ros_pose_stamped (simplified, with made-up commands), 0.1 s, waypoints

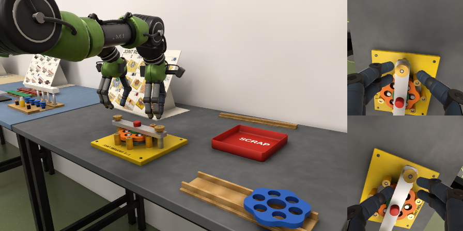R 585 -92 973, -7 -4 -100, -89 -45 8, 36, tips 0 -27 145, 12 26 147, -12 26 147. L 585 104 972, -8 -1 -100, 100 -1 -8, 36, tips 0 27 146, 12 -26 147, -12 -26 147. Base. Camera 15 -675 1202, 71 65 -29, 66 -75 -4
right_pose: {position: {x: 0.5846, y: -0.0917, z: 0.9726}, orientation: {x: 0.851, y: -0.524, z: -0.020, w: 0.034}}
right_gripper: {position: 0.0363}
right_thumb: {thumb_x: 0.0000, thumb_y: -0.0271, thumb_z: 0.1453}
right_index: {index_x: 0.0115, index_y: 0.0263, index_z: 0.1466}
right_middle: {middle_x: -0.0115, middle_y: 0.0263, middle_z: 0.1466}
left_pose: {position: {x: 0.5846, y: 0.1041, z: 0.9718}, orientation: {x: -0.710, y: -0.703, z: 0.030, w: 0.026}}
left_gripper: {position: 0.0361}
left_thumb: {thumb_x: 0.0000, thumb_y: 0.0271, thumb_z: 0.1457}
left_index: {index_x: 0.0115, index_y: -0.0261, index_z: 0.1467}
left_middle: {middle_x: -0.0115, middle_y: -0.0261, middle_z: 0.1467}
base: {forward: 0.0000, left: 0.0000, turn_left: 0.000}

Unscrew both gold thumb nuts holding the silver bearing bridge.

right_pose: {position: {x: 0.5750, y: -0.0984, z: 0.9775}, orientation: {x: 0.853, y: -0.521, z: -0.019, w: 0.031}}
right_thumb: {thumb_x: 0.0000, thumb_y: -0.0273, thumb_z: 0.1454}
right_index: {index_x: 0.0115, index_y: 0.0257, index_z: 0.1461}
right_middle: {middle_x: -0.0115, middle_y: 0.0257, middle_z: 0.1461}
left_pose: {position: {x: 0.5747, y: 0.0973, z: 0.9780}, orientation: {x: -0.710, y: -0.703, z: 0.025, w: 0.025}}
left_gripper: {position: 0.0357}
left_thumb: {thumb_x: 0.0000, thumb_y: 0.0274, thumb_z: 0.1448}
left_index: {index_x: 0.0115, index_y: -0.0262, index_z: 0.1472}
left_middle: {middle_x: -0.0115, middle_y: -0.0262, middle_z: 0.1472}
base: {forward: -0.0009, left: -0.0011, turn_left: -0.002}
